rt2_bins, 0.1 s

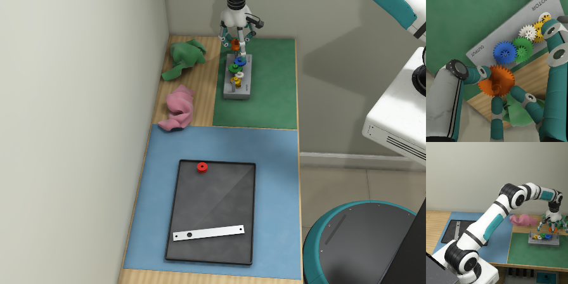R 738 -41 129, 0 0 -100, 85 53 0, 41, tips 0 -28 146, 89 -29 145, 17 23 147, -17 23 146, -89 -29 145. Camera -72 1106 1307, 40 -49 -78, -80 -60 -3

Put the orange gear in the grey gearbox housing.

0 128 128 123 128 128 128 213 128 128 128 128 128 128 128 128 128 128 128 128 128 128 128
